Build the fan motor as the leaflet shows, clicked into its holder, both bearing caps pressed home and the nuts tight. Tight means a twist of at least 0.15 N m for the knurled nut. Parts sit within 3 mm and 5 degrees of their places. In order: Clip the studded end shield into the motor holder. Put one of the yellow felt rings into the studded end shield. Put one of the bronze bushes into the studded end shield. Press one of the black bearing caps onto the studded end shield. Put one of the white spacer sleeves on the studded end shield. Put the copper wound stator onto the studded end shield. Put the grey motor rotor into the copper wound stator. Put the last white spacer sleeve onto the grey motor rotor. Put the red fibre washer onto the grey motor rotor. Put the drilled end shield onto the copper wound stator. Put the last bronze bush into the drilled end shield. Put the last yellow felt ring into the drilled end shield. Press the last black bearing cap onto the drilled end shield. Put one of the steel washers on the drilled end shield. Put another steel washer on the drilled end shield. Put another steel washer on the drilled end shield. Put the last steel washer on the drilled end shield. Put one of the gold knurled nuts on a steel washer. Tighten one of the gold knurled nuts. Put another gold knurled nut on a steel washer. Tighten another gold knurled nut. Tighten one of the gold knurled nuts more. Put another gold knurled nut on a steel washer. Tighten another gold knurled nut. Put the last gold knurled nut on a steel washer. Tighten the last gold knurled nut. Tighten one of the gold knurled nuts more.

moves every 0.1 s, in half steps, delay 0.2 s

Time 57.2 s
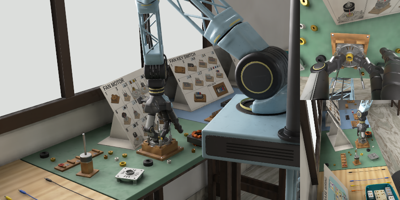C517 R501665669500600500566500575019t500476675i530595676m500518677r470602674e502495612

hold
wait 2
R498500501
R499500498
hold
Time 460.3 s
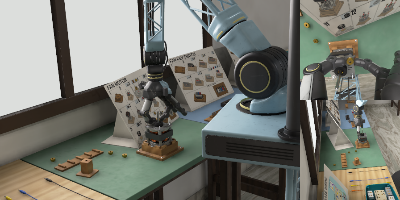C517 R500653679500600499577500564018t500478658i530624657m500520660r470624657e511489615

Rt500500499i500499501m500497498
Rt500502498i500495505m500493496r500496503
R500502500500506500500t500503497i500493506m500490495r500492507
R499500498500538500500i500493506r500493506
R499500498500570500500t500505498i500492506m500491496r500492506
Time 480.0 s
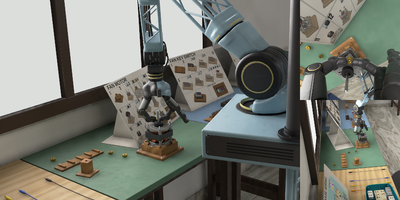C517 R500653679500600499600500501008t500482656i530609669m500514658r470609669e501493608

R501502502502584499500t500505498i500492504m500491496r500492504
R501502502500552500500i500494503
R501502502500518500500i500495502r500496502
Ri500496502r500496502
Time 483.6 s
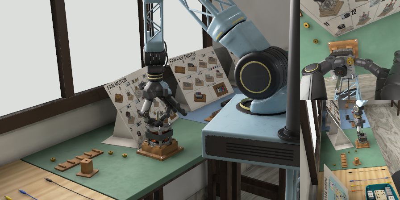C517 R500653679500600500577500564023t500476658i530624657m500521660r470623658e509489613

Rt500503500m500500499
Rt500503500m500501499
Rt500500499i500499501m500496498r500501499
Rt500502498i500494505m500491497r500497502
R500500500500506500500t500503498i500493506m500489496r500493506
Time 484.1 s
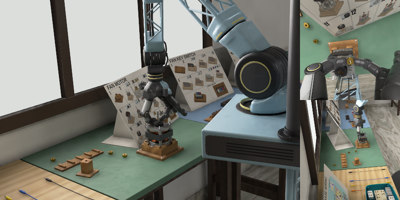C517 R500653679500600500577500564016t500480658i530624657m500520660r470623659e509489613

R500500500500536500500t500503498i500492506r500492507
R499498498500570500500t500504498i500492506m500491496r500493505
R497498499500586500500t500505498i500492506r500494504
R498500501500588500500i500492505r500494504
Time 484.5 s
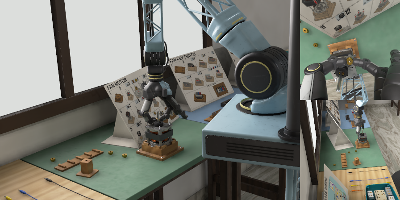C517 R501653679500600500591500541013t500480657i530615665m500516659r470613667e506491611

R500500500500588500500i500492505m500491496r500494504
R499500498500588500500i500492505r500494504
R500500500500588500500t500505498i500492505m500492497r500496502
R498500501500582500500i500492504
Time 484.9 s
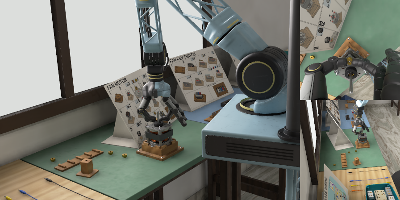C517 R500653679499600500597501476009t500481657i530605671m500514658r470606672e498495606

R498500501500550500500r500499501
R500500500500518500500i500496502m500492497r500497502
Ri500497501r500498501
Ri500497501m500491496r500502498
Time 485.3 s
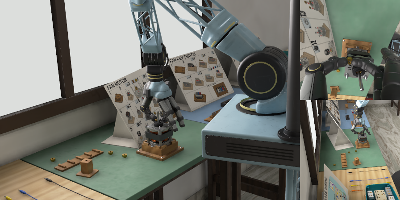C517 R500653679499600500580501440008t500482657i530597675m500514659r470603673e494498602

Ri500499500m500493497r500502498
Rt500501499i500501500m500498499r500501500
Rt500499500i500502499m500501500r500499502
hold
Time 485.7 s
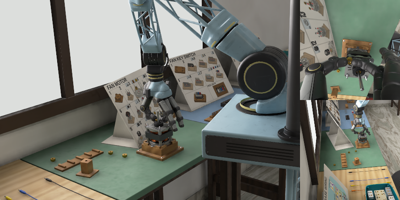C517 R500653679499600500580501441009t500482657i530595676m500514659r470604672e494497602

Rt500499500m500501500
Rt500499500r500500499
Rt500497500m500503500
Rt500492500i500510495m500508500r500504498
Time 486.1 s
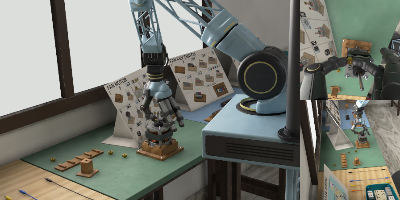C517 R500653679499600500580501441012t500480657i530596675m500516659r470599675e494498602

Ri500515492r500514491
Rt500496501i500516490m500505501r500523484
Ri500515490
Ri500512491r500511491
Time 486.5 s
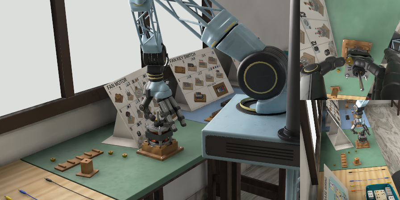C517 R500653679499600500580501440026t500474657i530610668m500523659r470609670e494498603

R500500500500494500500t500501500i500509493r500505496
R500500500500464500500i500506495r500505496
R500500500500430500500r500508492
R503500501500414500500r500505496
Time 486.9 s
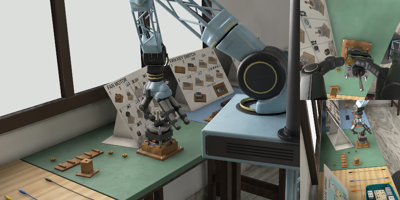C517 R500653679499600500586501450026t500474657i530623658m500523660r470619662e495497604

R500500500500412500500r500505496
R500500500500412500500
R500500500500412500500r500501499
R500498500500414500500r500501499
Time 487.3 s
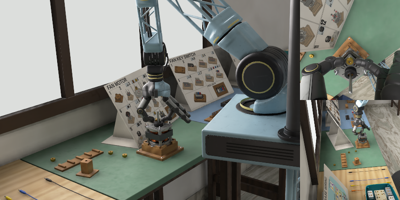C517 R500653679500600500599500513026t500474657i530624657m500523660r470624658e503492609

R500500500500420500500
R499500498500450500500r500502498
R500498500500482500500
hold
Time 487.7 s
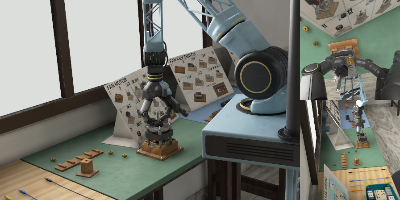C517 R500653679500600500578500563026t500474657i530624657m500523660r470623659e509489613

Rr500503497
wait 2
Rt500502500m500498500r500502498
Rt500505500m500495500
Rm500495500
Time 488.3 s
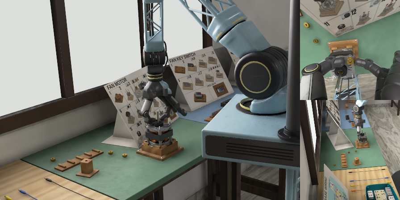C517 R500653679500600500577500564025t500475657i530624657m500523660r470622659e510489614

Rt500504500m500495500
Rt500503501m500500499
Rt500498500m500499499
Rt500500499i500498501m500495498r500502498
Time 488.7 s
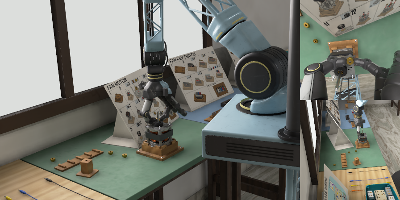C517 R500653679500600500577500564018t500479658i530624657m500520660r470622660e510489614

Rt500502498i500493506m500491497r500498501
R500500500500506500500t500505497i500493506m500489495r500494505
R499500498500536500500i500492506r500493505
R499500498500570500500t500505498i500492506r500494504
R497500499500586500500i500492506r500496503
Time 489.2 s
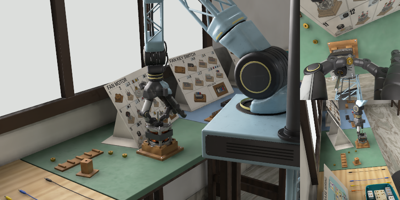C517 R501653679500600500584500555015t500479657i530617663m500517659r470614666e508490613

R498500501500588500500i500492505m500491496
R499500503500588500500i500492505r500502499
R498500501500588500500i500492505
R500500500502588499500i500492505r500499500
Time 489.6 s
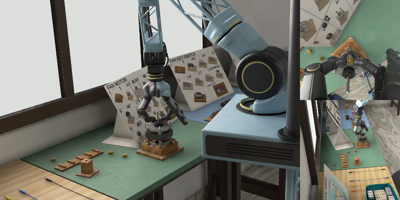C517 R500653679500600499600500493014t500479657i530607670m500517659r470609670e500493608

R501500502502584499500
R501500502500552500500r500498501
R500500500500518500500r500495503
Rr500494503
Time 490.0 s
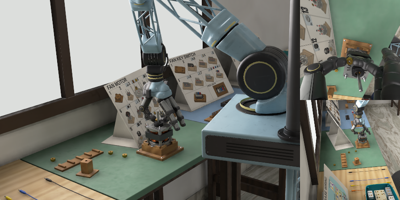C517 R500653679499600500581500441014t500479657i530599675m500517659r470607670e494498603

hold
Rt500504498m500493497
Rt500501499m500498499r500502499
Rt500499500m500500501r500503499
Rm500501500
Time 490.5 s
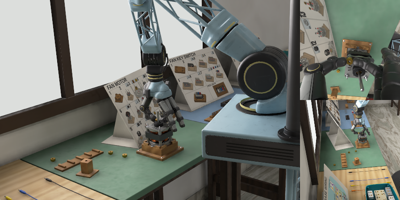C517 R500653679500600500581500441015t500479657i530599675m500517659r470601673e493498602

Rt500499500
Rt500499500m500501499
Rt500497500m500503500
Rt500495500m500504500
Rt500496500
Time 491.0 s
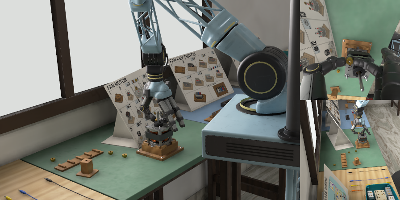C517 R500653679500600500580500441019t500477657i530599675m500519659r470604673e493498602

Rt500499500i500512493m500502500r500509494
R500500500500494500500i500518488r500512492
R500500500500464500500i500518487m500501500r500512491
R500500500500430500500i500513490r500511492
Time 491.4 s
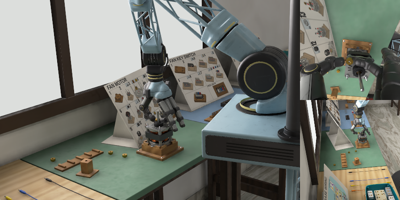C517 R500653679500600500581500441026t500474657i530605672m500523660r470608670e494497603

R501498502500414500500i500509493r500509492
R501498502500412500500r500507494
R500500500500412500500i500503497
R502500499500412500500
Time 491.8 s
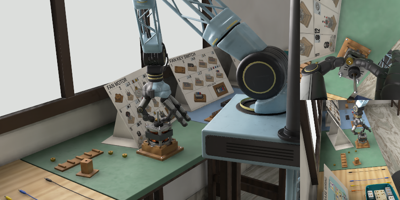C517 R500653679500600500599500488026t500474657i530622659m500523660r470622660e501493608

R500498500500414500500
R499500498498420501500
R500500500500450500500
R500500500500482500500
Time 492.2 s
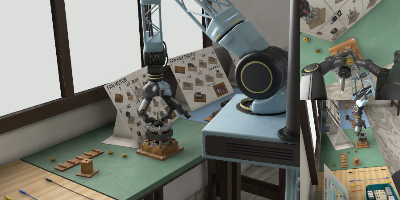C517 R500653679500600500586500552026t500474657i530624657m500523660r470624657e509490613

hold
hold
hold
Rt500502501m500499501
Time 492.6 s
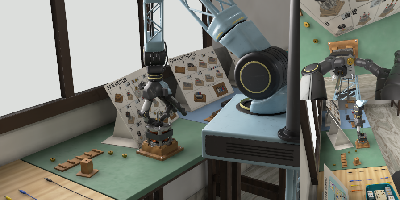C517 R500653679500600500577500564026t500474657i530624657m500523660r470624657e510489614

Rt500505500m500496500
Rt500505500m500495500
Rt500504500m500495500
R502498499t500503500m500500501
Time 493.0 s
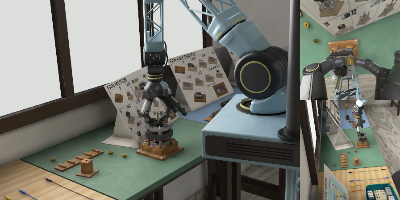C517 R500653679500600500577500564019t500478658i530624657m500520660r470624657e510489614

Rt500503500m500501500
R500500500t500503498i500498502m500492496r500498502
Rt500507496i500495504m500484492r500493506
Rt500510493i500492506m500479488
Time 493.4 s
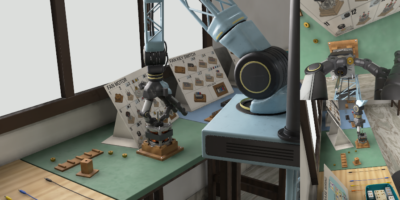C517 R500653679500600500577500564015t500480658i530624657m500519660r470624658e510489614

Rt500510494i500492506m500481490r500492506
Rt500511494i500492506m500480490r500492506
Ri500492505r500492506
Ri500492505r500492505
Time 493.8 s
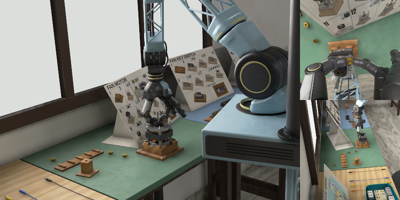C517 R500654679500600500577500564012t500481657i530615664m500516659r470614665e510489614

Ri500492505r500492505
Ri500494504r500492505
Ri500494504r500492505
Ri500494504r500494503
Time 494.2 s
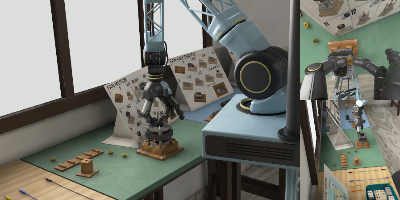C517 R500653679500600500577500564012t500481657i530605670m500516659r470605672e510489614

R500498500500502500500i500493504r500497501e493502494
R500498500500510500500i500493504r500499500
R500500500500518500500r500497501
R500500500500520500500
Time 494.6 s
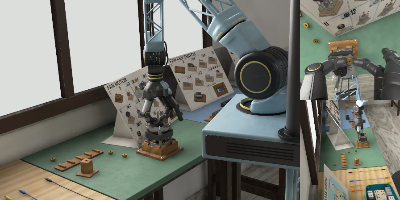C517 R500653679500600500579500562012t500481657i530598675m500516660r470599675e509490613

R498498501500520500500
hold
hold
hold
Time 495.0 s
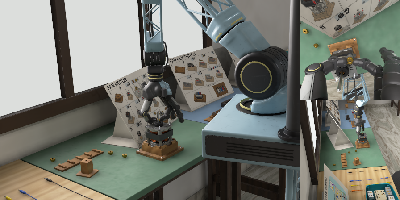C517 R501653679500600500586500551011t500481657i530595676m500516660r470596676e507490612

R499498503500510500500
R499498503500520500500
R499500503500524500500
R499500503500524500500
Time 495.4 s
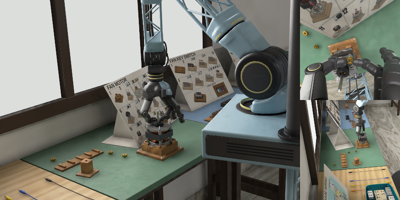C517 R501653679500600500589500545011t500481657i530595676m500516659r470596676e506490611

R499498503500524500500
R499500503500524500500
R500500504500522500500
R500498504500516500500
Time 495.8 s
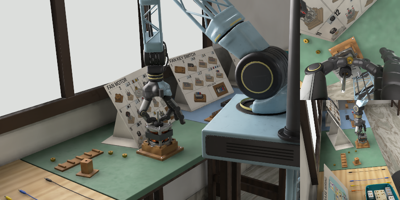C517 R500653679500600500596500529011t500481657i530595677m500516659r470596676e504491610

R500500504500510500500
hold
hold
R500498504500510500500
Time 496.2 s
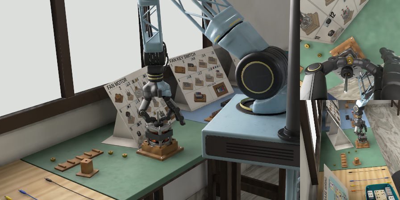C517 R500653679500600500598500522011t500481657i530595676m500516660r470596676e503492609

R500498504500520500500
R499500503500524500500t500511495m500482490r500498501
R501500502500524500500
R501500502500524500500
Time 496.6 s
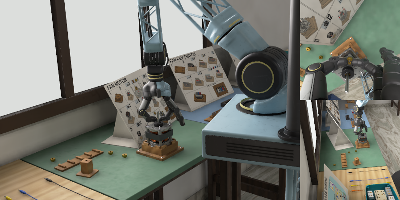C517 R500653679500600500599500511006t500483656i530595677m500513658r470596676e502492608

R499500503500524500500
R499500503500520500500
R500500504500514500500
R501500506500508500500
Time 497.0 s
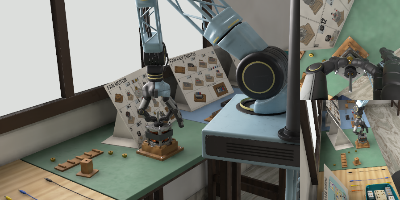C517 R500653679500600500600500494005t500484656i530595677m500513659r470594676e500493607

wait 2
Rt500505497m500490495
Rt500499500m500499500
Rm500501500
hold
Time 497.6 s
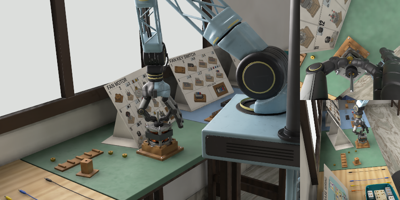C517 R500653679500600500600501491007t500483656i530595677m500513659r470594676e500493606

R502502504t500499500
Rm500500499
Rt500495500i500502499m500504499r500502499
Rt500491500i500515491m500509500r500516492
Rt500490501i500519489m500510501r500517491
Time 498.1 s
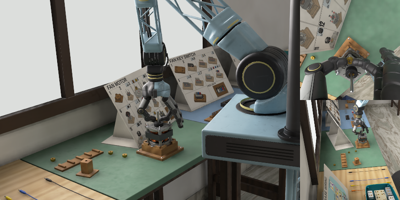C517 R500653679500600500600500491012t500481657i530595676m500516659r470595676e500494607

Rt500495501i500519488m500505501r500516490
Rt500499501i500515489m500501501r500512491
Ri500511492r500512490
Rr500509492
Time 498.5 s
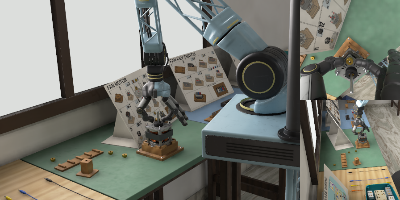C517 R500653679500600500600500491028t500473657i530617663m500524660r470615665e500494607

Ri500504497r500506495
hold
hold
hold
hold
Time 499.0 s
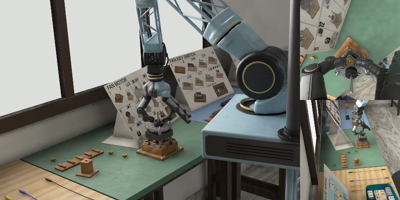C517 R500653679500600500600500491027t500474658i530625657m500524660r470624657e500494607

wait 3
Rt500503500m500497500
Rt500505500m500495500
Rm500495500
Rt500504500m500495500
Rt500498500m500495500
Rt500500499m500497498
Rt500507497i500497503m500489494r500495504
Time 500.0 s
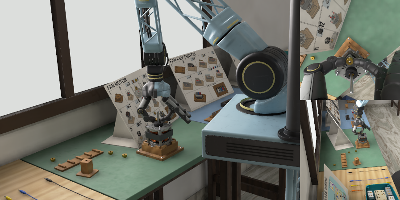C517 R500653679500600500600500491017t500478658i530625657m500518660r470624657e500494607

Rt500513494i500493506m500482489r500493506
Rt500514493i500491508m500479488r500492506
Ri500492506r500492506
Rt500513493i500492506m500479488r500492506
